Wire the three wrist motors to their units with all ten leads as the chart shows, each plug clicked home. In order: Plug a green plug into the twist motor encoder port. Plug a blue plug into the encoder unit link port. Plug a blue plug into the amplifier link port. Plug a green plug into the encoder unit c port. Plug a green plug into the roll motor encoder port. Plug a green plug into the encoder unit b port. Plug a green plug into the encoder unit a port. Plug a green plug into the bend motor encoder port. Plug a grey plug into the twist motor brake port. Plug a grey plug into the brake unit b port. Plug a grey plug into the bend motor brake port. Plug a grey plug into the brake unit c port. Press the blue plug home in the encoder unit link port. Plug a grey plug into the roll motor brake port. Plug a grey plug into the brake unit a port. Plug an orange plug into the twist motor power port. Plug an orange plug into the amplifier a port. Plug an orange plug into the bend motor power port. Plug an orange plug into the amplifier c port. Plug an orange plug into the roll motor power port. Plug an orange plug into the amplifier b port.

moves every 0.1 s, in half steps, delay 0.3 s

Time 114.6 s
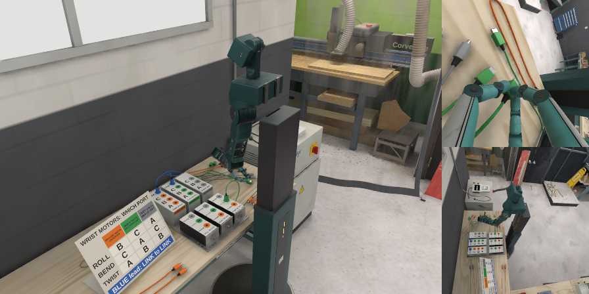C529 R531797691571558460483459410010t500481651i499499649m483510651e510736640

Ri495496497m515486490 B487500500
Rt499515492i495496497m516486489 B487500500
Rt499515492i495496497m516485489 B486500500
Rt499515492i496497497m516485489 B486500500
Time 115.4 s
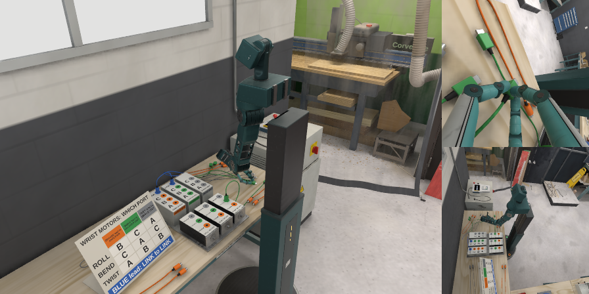C529 R539797684571558460483459410010t500481651i499499649m483510651e518736633

Rt499515492i497497498m516485489 B483500500
Rt499515492i497497498m516485489 B483500500
Rt499515492i497497498m516485489 B483500500
Rt499516492i497497498m516485489 B483500500
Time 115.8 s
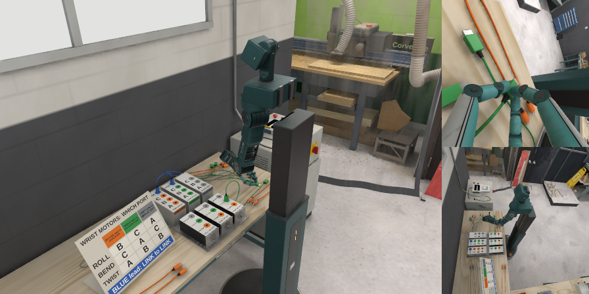C529 R544797680571558460483459410010t500481651i499499649m483510651e523736629

Rt499516492i497497498m516484489 B482500500
Rt499516492i497497498m516484489 B482500500
Rt499516492i497497498m516484489 B482500500
Rt499516491i497497498m516484488 B482500500
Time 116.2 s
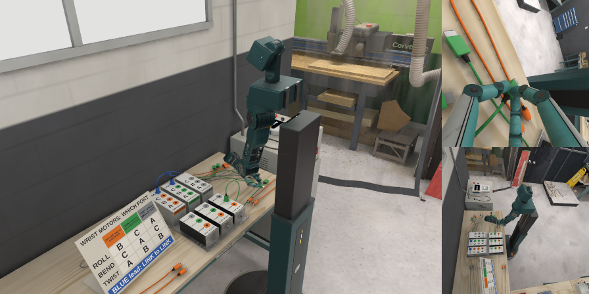C529 R550797676571558460483459410010t500481651i499499649m483510651e529736625

Rt499516491i497497498m516484488 B482500500
Rt499516491i497498498m516484488 B482500500
Ri497498498m516484488 B482500500
Rm516484488 B483500500
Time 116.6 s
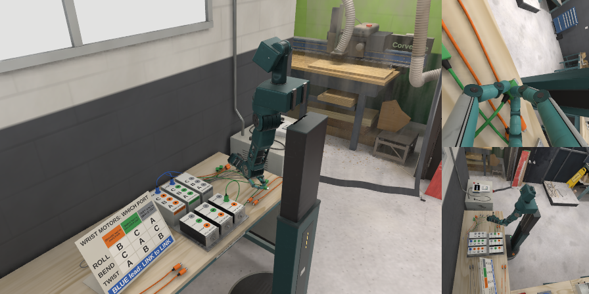C529 R556797671571558460483459410010t500481651i499499649m483510651e535736620

Rm516484488 B483500500
Rm516484488 B483500500
Ri498498498m516484488 B483500500
Rt499516491i498498498m516484488 B484500500
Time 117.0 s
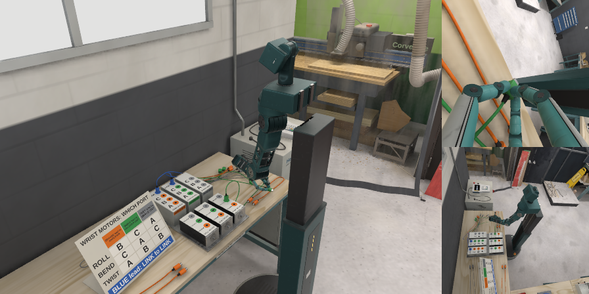C529 R562797666571558460483459410010t500481651i499499649m483510651e541736615

Rt499516492i498498499m516483488 B484500500
Rt499516492i497498499m516483488 B485500500
Rt499516492m516483488 B485500500
Rt499516492m516483488 B486500500
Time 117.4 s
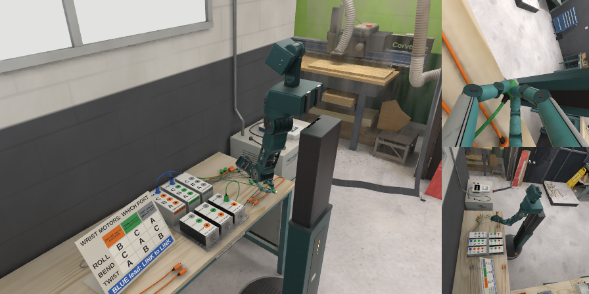C529 R567797662571558460483459410010t500481651i499500649m483510651e547736611

Rt499516491m516483488 B486500500
Rt499517491m516483488 B487500500
Rt499517492i498498499m516483488 B487500500
Rt499517492i498498499m516483488 B488500500
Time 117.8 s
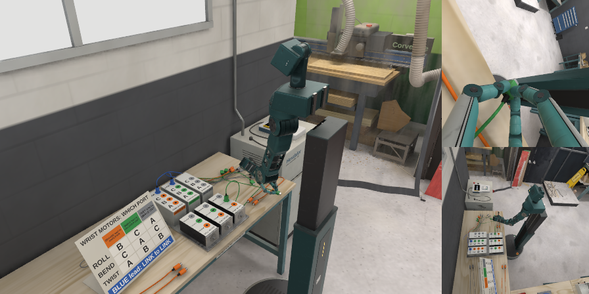C529 R572797658571558460483459410010t500481651i499499649m483510651e552736607

Rt499517492i498498499m516483488 B489500500
Rt499517491m516483488 B490500500
Rt499517491m516483488 B490500500
Rt499517491m516483488 B491500500
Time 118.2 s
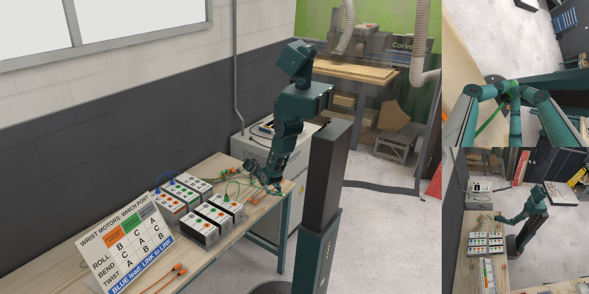C529 R577797655571558460483459410010t500481651i499500649m483510651e556736603

Rt499517491m516483488 B492500500
Rt499517491m516482488 B493500500
Rt499517491m516482488 B494500500
Rt499517491m516482488 B495500500
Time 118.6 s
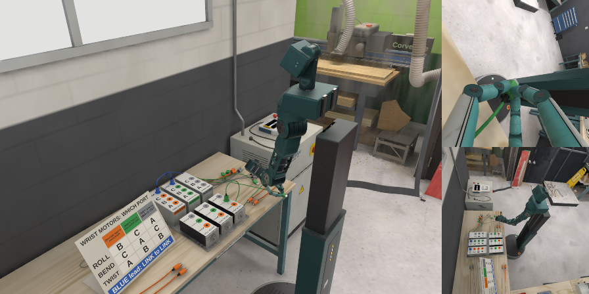C529 R580797652571558460483459410010t500481651i499500649m483510651e559736601

Rt499517491m516482488 B496500500
Rt499517491m516482488 B496500500
Rt499517491m516482488
Rt499517491m516482488 B498500500
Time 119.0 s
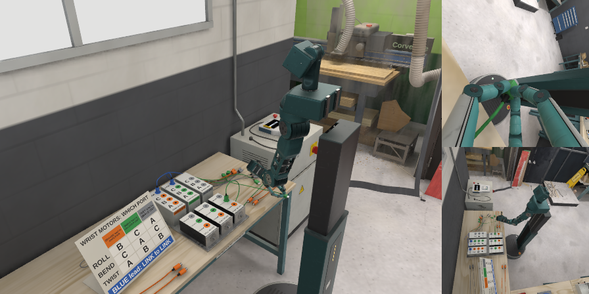C529 R582797650571558460483459410010t500481651i499500649m483510651e561736599

Rt499517491m516482488
Rt499517491m516482488
Rt499517491m516482488
Rt499517491m516482488
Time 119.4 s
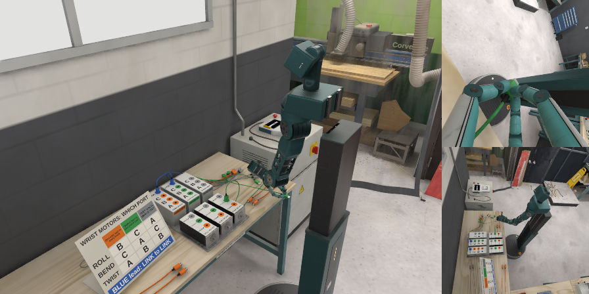C529 R583797650571558460483459410010t500481651i499500649m483510651e562736599

Rt499517491m516482488
Rt499517491m516482488
Rt499517491m516482488
Rt499517491m516482488
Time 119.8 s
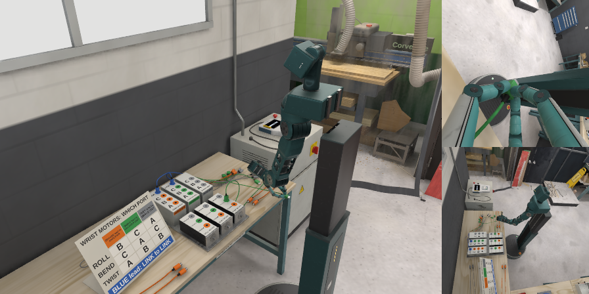C529 R583797650571558460483459410010t500481651i499500649m483510651e562736598

Rt499517491m516482488
Rt499517491m516482488
Rt499517491m516482488
R502492499t499517491m516482488
R507474501t499517491m516482488
R510464502t499517491m516482488
R507468501t499517491m516482488
Rt499517491m516482488
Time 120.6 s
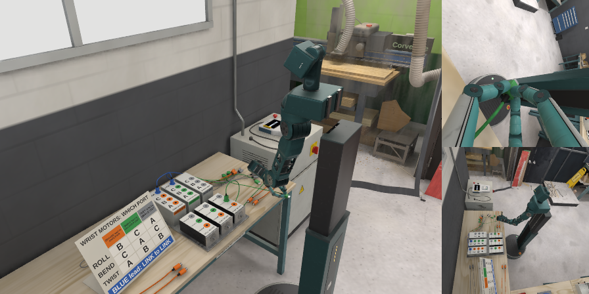C529 R583796650571558460483459410010t500481651i499500649m483510651e562736598

Rt499517491m516482488
R500500500501502497500t499517491m516482488
Rt499517491m516482488
R500500500500500500500t499517491m516482488
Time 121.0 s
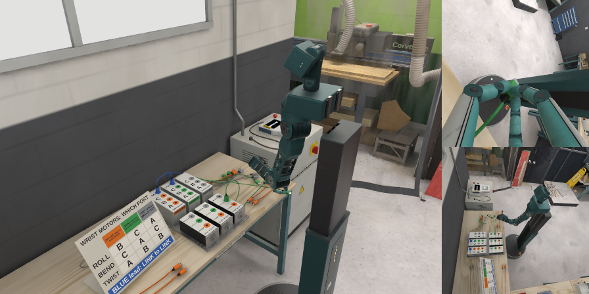C529 R584791650571558460483459410010t500481651i499500649m483510651e563736597

Rt499517491m516482488
R502500499t499517491m516482488 B498500500
Rt499517491m516482488 B496500500
Rt499517491m516482488 B493500500
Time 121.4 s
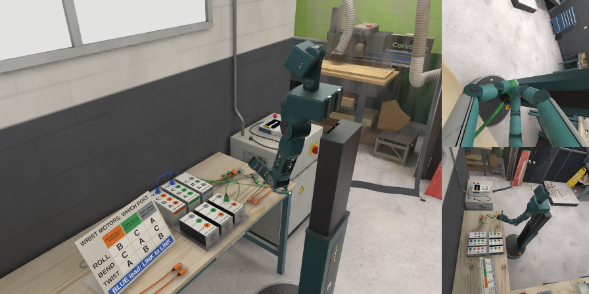C529 R584791650571558460482460410010t500481651i499500649m483510651e563736597

Rt499517491m516482488 B491500500
Rt499517491i498498499m516482488 B489500500
Rt499517491m516482488 B488500500
Rt499517491m516482488 B487500500
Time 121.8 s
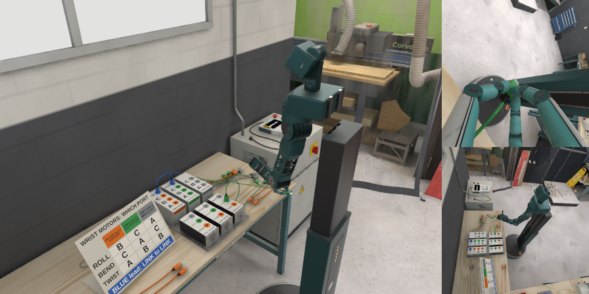C529 R586791649571558460482460410010t500481651i499500649m483510651e564736596

Rt499517491m516482488 B485500500
Rt499517491m516482488 B484500500
Rt499517491m516482488 B484500500
Rt499517491m516482488 B484500500
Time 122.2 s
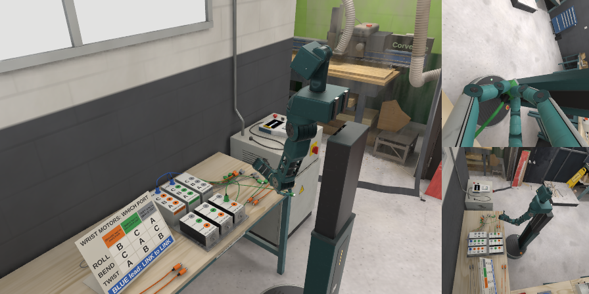C529 R590791646571558460483460410010t500481651i499500649m483510651e568736593

Rt499517491m516482488 B484500500
Rt499517491m516482488 B485500500
Rt499517491m516482488 B486500500
Rt499517491m516482488 B488500500
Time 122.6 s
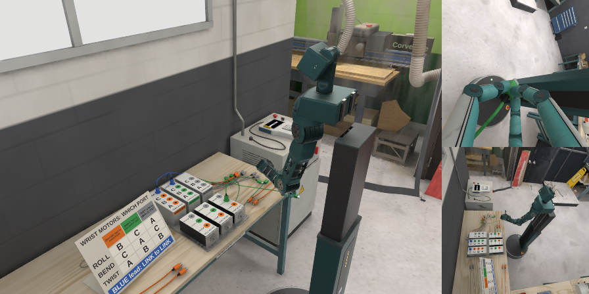C529 R595791641571558460483460410010t500481651i499500649m483510651e574736589

Rt499517491m516482488 B489500500
Rt499517491m516482488 B491500500
Rt499517491m516482488 B493500500
Rt499517491m516482488 B495500500
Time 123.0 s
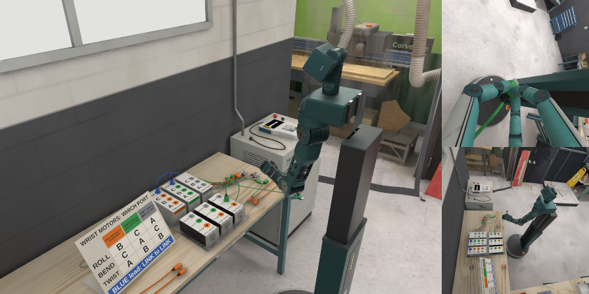C529 R600791638571558460483460410010t500481651i499500649m483510651e578736585

Rt499517491m516482488
Rt499517491m516482488
Rt499517491i498498499m516482488
Rt499517491i498498499m516482488
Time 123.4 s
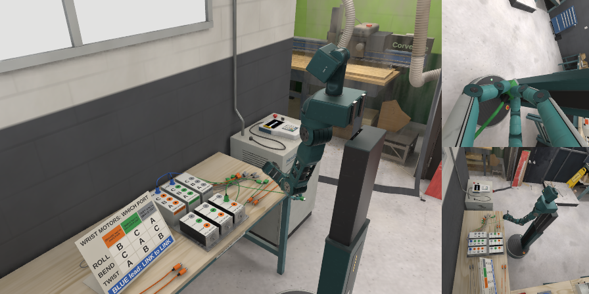C529 R602791636571558460483460410010t500481651i499500649m483510651e581736583

Rt499517491i498498499m516482488
Rt499517491m516482488
Rt499517491m516482488
Rt499517491m516482488
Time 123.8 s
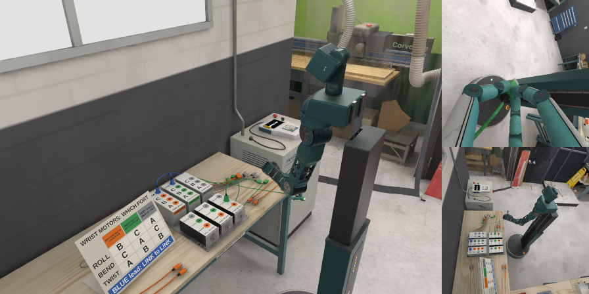C529 R602791636571558460483460410010t500481651i499500649m483510651e581736583

Rt499517491i498498499m516482488
Rt499517491i498498499m516482488
Rt499517491i498498499m516482488
R498498501t499517491i498498499m516482488
R492490508504504505500t499517491i498498499m516482488
R485480515509508507500t499517491i498498499m516482488
R478468524514510512500t499517491m516482488
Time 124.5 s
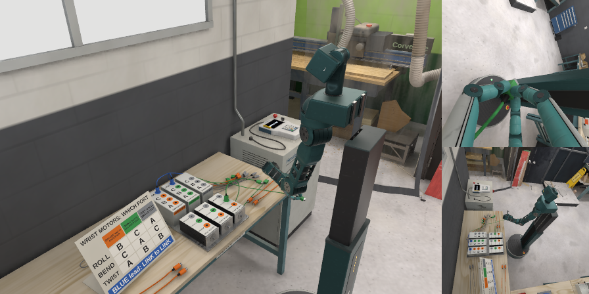C529 R602791636571558460483460410010t500481651i499500649m483510651e581736583

R470460532515512515500t499517491m516482488
R468454533516514517500t499517491m516482488
R467454531517512519500t499517491m516482488
R469454530517512519500t499517491m516482488
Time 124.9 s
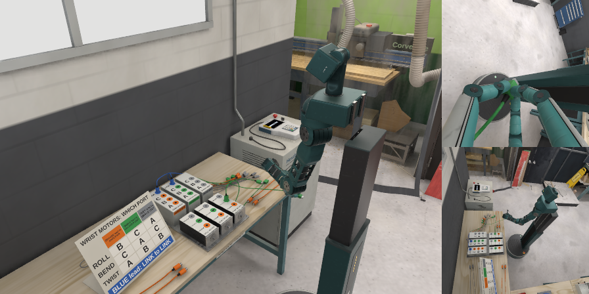C529 R599787639567563461480464409010t500481651i499500649m483510651e580736584

R471454529517512519500t499517491m516482488
R474454530517510519500t499517491m516482488
R474454530517508519500t499517491m516482488
R474454530517508519500t499517491m516482488
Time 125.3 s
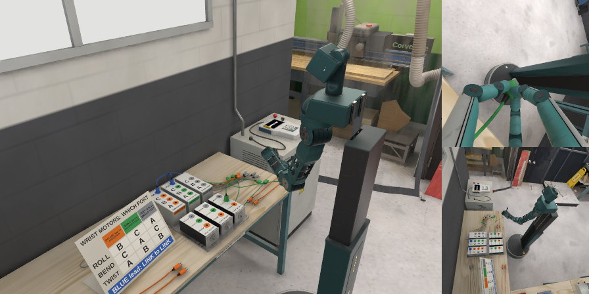C529 R592778646553576464476472407010t500481651i499500649m483510651e579734588

R473452529515508520500t499517491m516482488
R472452527515506520500t499517491m516482488
R470450528515504520500t499517491m516482488
R471450525512504519500t499517491m516482488
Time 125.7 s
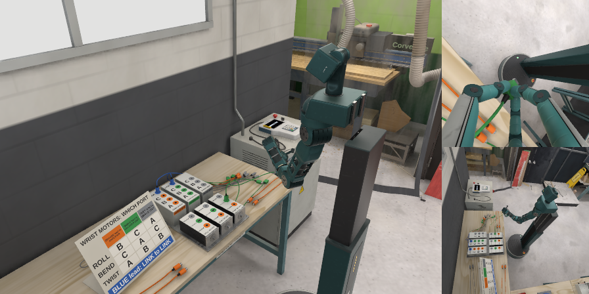C529 R585769652539587471474480406010t500481651i499500649m483510651e579733592

R475450523512502519500t499517491m516482488
R478448524514500518500t499517491m515482488
R478446524514500518500t499517491m515482488
R479446522512498519500t499517491m516482488
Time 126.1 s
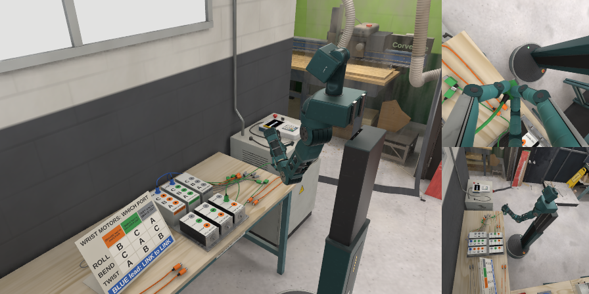C529 R579758658525594479473486405010t500481651i499500649m483510651e578730597

R480448524512496519500t499517491m516482488
R479448522514496518500t499517491m515482488
R479446522514498518500t499517491i498498498m515482488
R480446519514496518500t499517491i498498498m515482488
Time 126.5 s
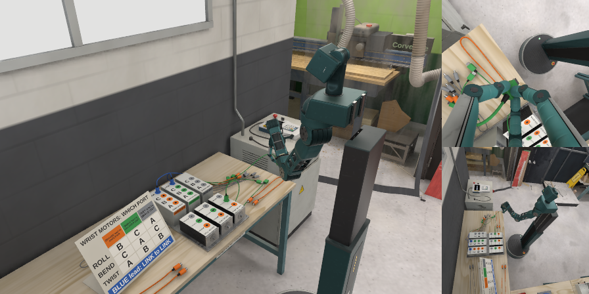C529 R574747664512599488475492404010t500481651i499500650m483510651e577728602

R480444519514496518500t499517491m516482488
R482444518513496516500t499517491i498498499m516482488
R482444518513496516500t499517491i498498499m516482488
R482444518513494516500t499517491i498498499m516482488
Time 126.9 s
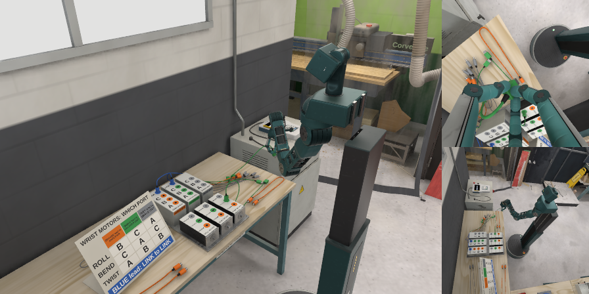C529 R569736668499600499478499402010t500481651i499500649m483510651e577725606

R480442519513494516500t499517491m515482488
R479442517513494516500t499519489i496497497m518481486
R481442517513496516500t499521488i494496496m521480484
R484442513513496516500t499523486i491494493m523478481
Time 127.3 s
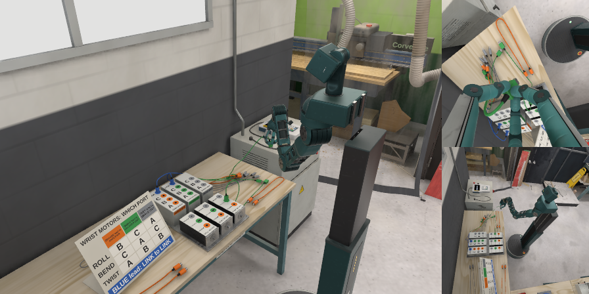C529 R564724673487599508481506402009t500481651i499500649m483510651e577721612

R483440511513494516500t499523487i492494494m523478481
R483440511513494516500t499521488m522479482
R483440511513494516500t499521488m522479483
R483440511512496514500t499521488i492495495m522479483
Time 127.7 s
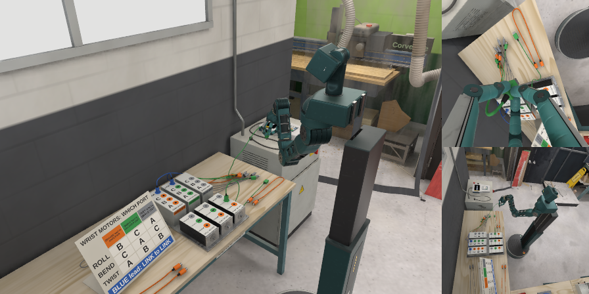C529 R560712676476596517484513402009t500482651i499500649m483510651e578716617

R483438511511496515500t499521488i493495495m522479482
R483438511511494515500t499521488i493495495m522478482
R485440511511494515500t499521488i493495495m522478482
R487440510511494515500t499521488i493495495m522478482
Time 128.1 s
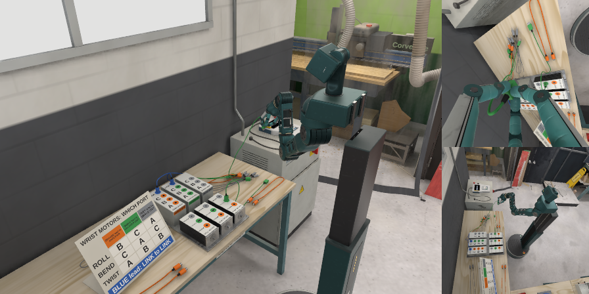C529 R556699679465590524486520403010t500482651i499499649m483510651e578711622

R490446506510496513500t499521488i493495495m522478482
R494468502t499521488i494496495m522478482
R498488501t499521488i494496496m522478482
R498498501501500502500t499521488i494496496m522478482
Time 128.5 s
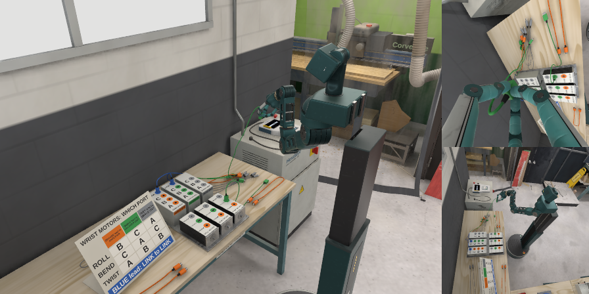C529 R552686681454584529487526404010t500482651i499499649m483510651e579705627

Rt499521488i494496496m522478482
Rt499521488i494496496m522478482
Rt499521488i494496496m522478482
Rt499521488i494496496m522478482
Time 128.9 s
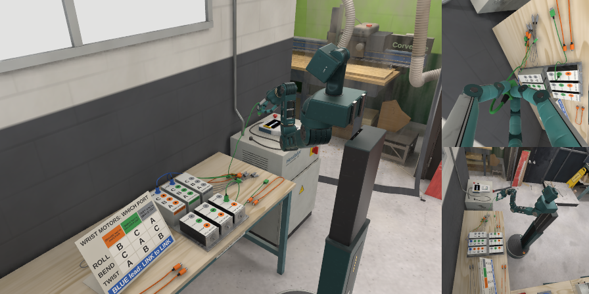C529 R551682682451582531487528405010t500482651i499499649m483510651e580703629

Rt499521488i494496496m522478482
Rt499521488i495496496m522478482
Rt499521488m522478482
Rt499521488m522478482
Rt499521488i495497497m522478482
Rt499521488m522478482
Rt499521488m522478482
Rt499521488m522478482
Rt499521488m522478482
Rt499521488m522478482
R500496500t499521488m522478482
R494474500504498505500t499521488m522478482
R488452503509494511500t499521487m522478481
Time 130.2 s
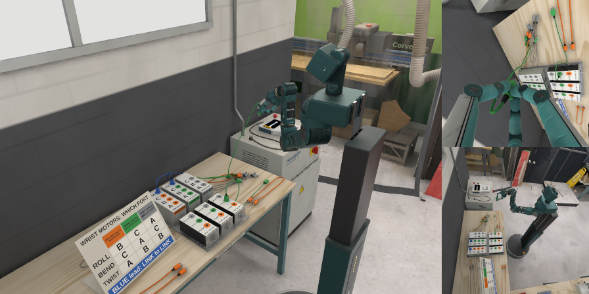C529 R551682682451581531487528405009t500482651i499499649m483510651e580703629

R487440505510494513500t499521487m522478481
R487438505508494514500t499521487m522478481
R487438505508494514500t499521488i496497497m521478482
R487442505510496513500t499521488m521478482
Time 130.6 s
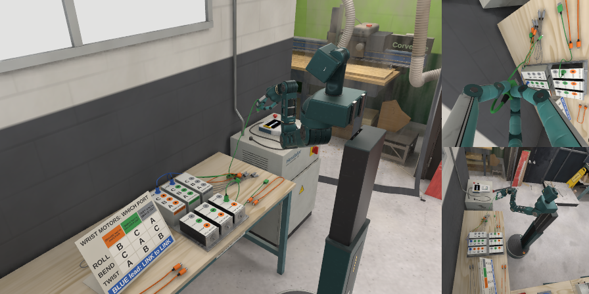C529 R549675683446578533488531406009t500482650i499499649m483510650e580701630

R490454502507496512500t499521488m521477482
R494470500t499521488m521477482
R497486499502498504500t499521488m521477482
Rt499521488m521477482
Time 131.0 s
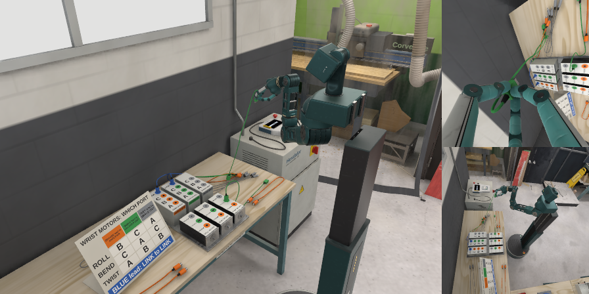C529 R546663684438570535488536407009t500482650i499499649m483510650e581694635

Rt499521488m521477482
R500498500t499521488m521477482
Rt499521488m522477482
Rt499521488m522477482
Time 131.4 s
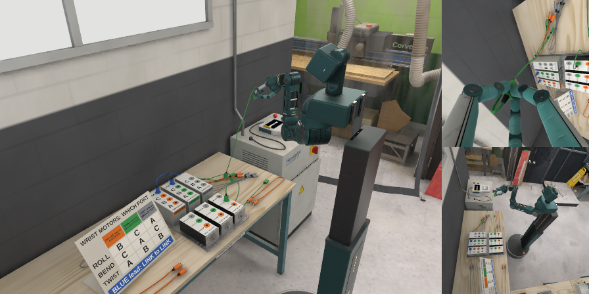C529 R545660684436568535488536408009t500482650i499499649m483510650e582692636

Rt499521488m522477482
R500494500t499521488m522477482e500494500
R500484500t499521488m522477482e500484500
R499478498t499521488m522477481e499480498
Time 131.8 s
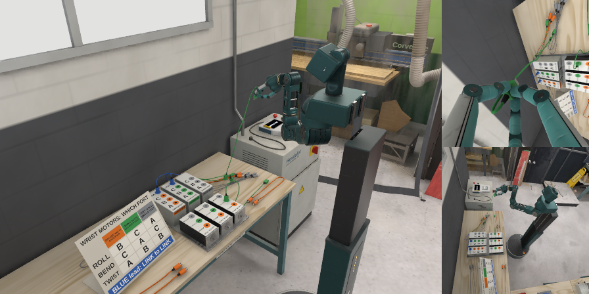C529 R545660684436568535488536408009t500482650i499499649m483510650e582692636

R501484497t499521488m522477481
Rt499521488m522477481
Rt499521488m522477482
Rt499521488m522477481
